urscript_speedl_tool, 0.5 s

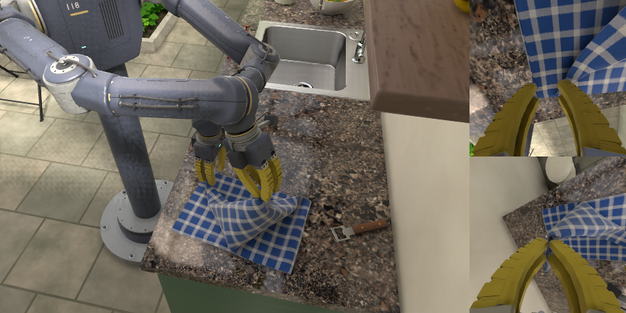R 69 641 487, 33 92 -21, -70 39 60, 1. L -66 804 680, 0 100 1, -38 1 -92, 36. Camera 837, 0 73 68, 100 0 0

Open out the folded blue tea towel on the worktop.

speedl(in_tool([0.000, 0.000, 0.000, 0.00, 0.00, 0.00]), a=5) # right
rq_move(253) # right
speedl(in_tool([0.000, 0.004, 0.002, 0.00, 0.00, 0.00]), a=5) # left
rq_move(173) # left
